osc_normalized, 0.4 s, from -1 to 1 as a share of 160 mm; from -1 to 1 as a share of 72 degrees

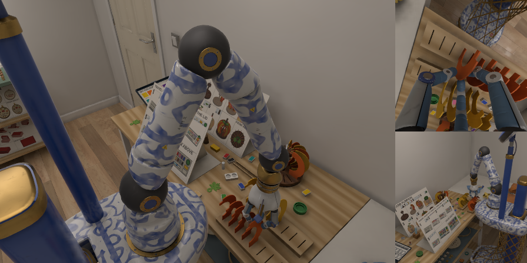R 338 -128 110, -9 0 -100, 0 100 0, 19, tips 0 -18 147, 15 9 146, -15 9 147. Base. Camera -58 -426 821, 44 67 -60, 80 -59 -6

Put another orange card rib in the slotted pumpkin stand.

[0.000, 0.000, 0.000, 0.000, 0.000, 0.000, 0.88, 0.000, 0.040, 0.000, -0.026, -0.012, 0.000, 0.038, -0.017, 0.001, 0.000, 0.000, 0.000]
